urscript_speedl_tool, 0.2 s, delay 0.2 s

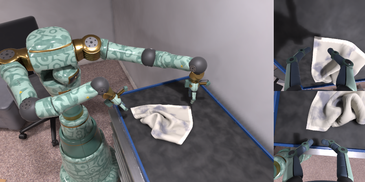R -59 620 604, 48 86 20, 47 -6 -88, 15, tips 0 -17 95, 0 9 94. L 224 617 651, 0 100 0, 0 0 -100, 32, tips 0 22 96, 0 -21 97. Camera 1646, -1 66 75, 100 2 0

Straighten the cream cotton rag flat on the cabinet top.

speedl(in_tool([0.025, -0.012, 0.029, -0.06, 0.07, 0.17]), a=5) # right
rq_move(156) # right
set_thumb([0.000, 0.000, 0.000]) # right
set_index([0.000, 0.000, 0.000]) # right
speedl(in_tool([0.001, 0.014, 0.013, 0.00, 0.00, 0.00]), a=5) # left
rq_move(157) # left
set_thumb([0.000, 0.000, 0.000]) # left
set_index([0.000, 0.000, 0.000]) # left
